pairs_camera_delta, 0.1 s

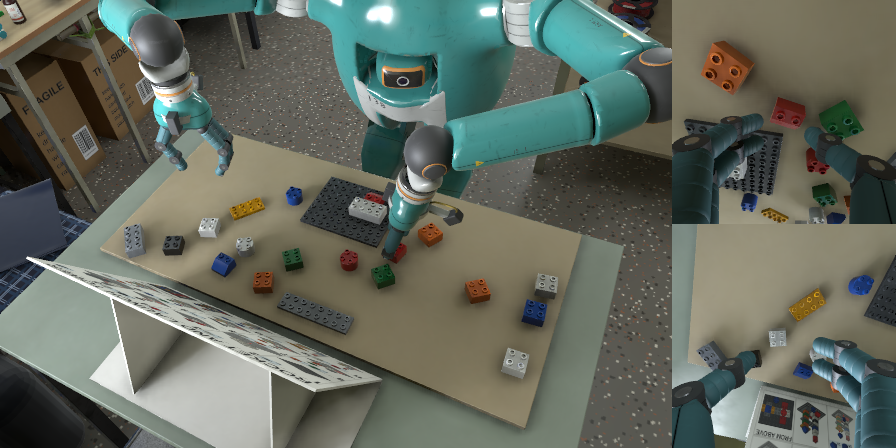R -234 -105 957, 8 66 75, 99 4 -14, 54, tips 0 -36 146, 12 35 146, -12 35 146. L 100 26 949, -12 53 84, -38 75 -53, 38, tips 0 28 146, 12 -27 147, -12 -27 147. Base. Camera 784, -8 -66 -75

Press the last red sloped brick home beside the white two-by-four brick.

R: position x=+0 y=+0 z=+0 grip=+1 thumb thumb_x=+0 thumb_y=+0 thumb_z=+0 index index_x=+0 index_y=+0 index_z=+0 middle middle_x=+0 middle_y=+0 middle_z=+0 | L: position x=+0 y=+1 z=+1 grip=-1 thumb thumb_x=+0 thumb_y=+0 thumb_z=+0 index index_x=+0 index_y=+0 index_z=+0 middle middle_x=+0 middle_y=+0 middle_z=+0 | base forward=+0 left=+0 turn_left=+0.0
